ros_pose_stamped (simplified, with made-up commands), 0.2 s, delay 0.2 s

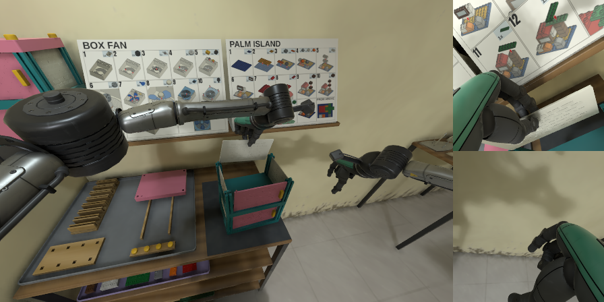R 439 -436 992, 3 6 -100, 92 -39 0, 44, tips 15 6 125, 15 87 125, 6 43 75, -10 40 66, -21 39 60. L 525 -134 1131, 14 4 -99, -97 -20 -15, 0, tips 15 -41 124, 24 -54 125, 6 -55 124, -10 -43 56, -22 -42 51. Base. Head -6 36. Camera 101 -10 1428, 79 -9 -61, -11 -99 0
right_pose: {position: {x: 0.4391, y: -0.4360, z: 0.9916}, orientation: {x: -0.833, y: -0.553, z: -0.030, w: 0.018}}
right_gripper: {position: 0.0438}
right_thumb: {thumb_x: 0.0154, thumb_y: 0.0063, thumb_z: 0.1246}
right_index: {index_x: 0.0149, index_y: 0.0869, index_z: 0.1252}
right_middle: {middle_x: 0.0065, middle_y: 0.0435, middle_z: 0.0745}
right_ring: {ring_x: -0.0096, ring_y: 0.0405, ring_z: 0.0665}
right_little: {little_x: -0.0208, little_y: 0.0391, little_z: 0.0600}
left_pose: {position: {x: 0.5251, y: -0.1335, z: 1.1310}, orientation: {x: -0.772, y: 0.632, z: -0.042, w: 0.059}}
left_gripper: {position: 0.0000}
left_thumb: {thumb_x: 0.0147, thumb_y: -0.0410, thumb_z: 0.1243}
left_index: {index_x: 0.0237, index_y: -0.0542, index_z: 0.1247}
left_middle: {middle_x: 0.0061, middle_y: -0.0554, middle_z: 0.1240}
left_ring: {ring_x: -0.0099, ring_y: -0.0430, ring_z: 0.0555}
left_little: {little_x: -0.0217, little_y: -0.0416, little_z: 0.0506}
base: {forward: 0.0000, left: 0.0000, turn_left: 0.000}
head: {pan: -0.106, tilt: 0.628}

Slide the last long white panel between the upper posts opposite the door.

right_pose: {position: {x: 0.4391, y: -0.4359, z: 0.9917}, orientation: {x: -0.833, y: -0.553, z: -0.030, w: 0.018}}
right_gripper: {position: 0.0442}
right_thumb: {thumb_x: 0.0153, thumb_y: 0.0064, thumb_z: 0.1246}
right_index: {index_x: 0.0148, index_y: 0.0875, index_z: 0.1253}
right_middle: {middle_x: 0.0065, middle_y: 0.0435, middle_z: 0.0746}
right_ring: {ring_x: -0.0097, ring_y: 0.0406, ring_z: 0.0665}
right_little: {little_x: -0.0207, little_y: 0.0391, little_z: 0.0600}
left_pose: {position: {x: 0.5252, y: -0.1349, z: 1.1408}, orientation: {x: -0.772, y: 0.632, z: -0.043, w: 0.059}}
left_thumb: {thumb_x: 0.0162, thumb_y: -0.0518, thumb_z: 0.1204}
left_index: {index_x: 0.0224, index_y: -0.0483, index_z: 0.1223}
left_middle: {middle_x: 0.0059, middle_y: -0.0521, middle_z: 0.1227}
left_ring: {ring_x: -0.0100, ring_y: -0.0432, ring_z: 0.0551}
left_little: {little_x: -0.0213, little_y: -0.0416, little_z: 0.0507}
base: {forward: 0.0001, left: 0.0001, turn_left: 0.000}
